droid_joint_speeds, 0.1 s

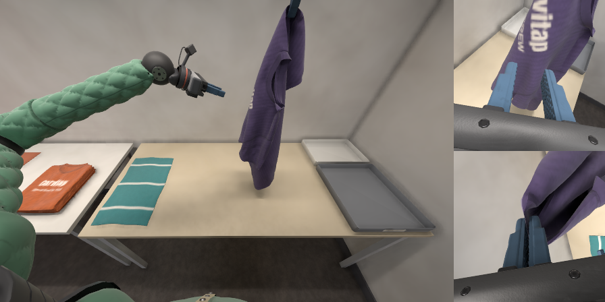R joints 117 37 -77 105 -97 99 -23, 750 -93 842, 60 0 -80, -80 0 -60, 3. L joints 80 60 -64 126 89 -43 7, 704 115 621, 44 -78 -44, -87 -49 0, 30. Torso joints 855. Base. Camera 149 13 822, 75 10 -66, 13 -99 0

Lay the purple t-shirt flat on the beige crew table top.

[0.00, 0.00, 0.00, 0.00, 0.00, 0.00, 0.00, 1.00, 0.11, 0.02, -0.16, 0.09, -0.19, 0.08, 0.26, 0.68, -0.002, 0.000, 0.000, 0.00]
